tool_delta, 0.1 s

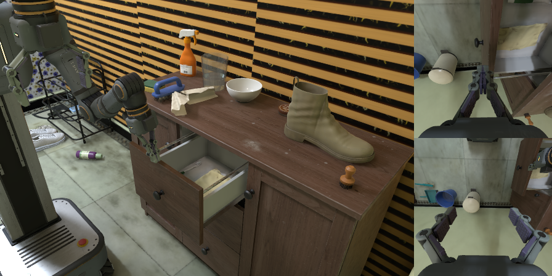R -284 257 566, 0 100 0, 71 0 71, 106. L -158 574 813, 24 97 -10, 70 -10 71, 0. Camera 813, 0 53 85, 100 0 0

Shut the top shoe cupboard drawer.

R500500500 L509472540492509501500
